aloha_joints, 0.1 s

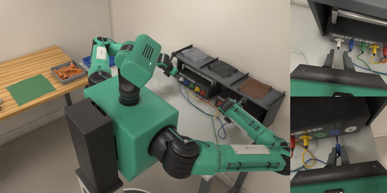R joints 77 34 -95 102 42 -71 79, 673 -123 891, 58 -1 -82, -2 -100 0, 12. L joints 87 61 -101 105 54 -53 59, 679 353 932, 60 -1 -80, 0 -100 1, 26. Torso joints 643. Base. Camera -343 -571 1891, 49 59 -64, 77 -64 0
[1.517, 1.069, -1.769, 1.829, 0.936, -0.918, 1.022, 0.24, 1.350, 0.593, -1.652, 1.784, 0.730, -1.247, 1.387, 0.11, 0.643, 0.000, 0.000, 0.000]

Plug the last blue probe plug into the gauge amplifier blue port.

[1.517, 1.069, -1.769, 1.829, 0.937, -0.917, 1.022, 0.24, 1.350, 0.593, -1.652, 1.785, 0.729, -1.247, 1.387, 0.00, 0.643, 0.000, 0.000, 0.000]
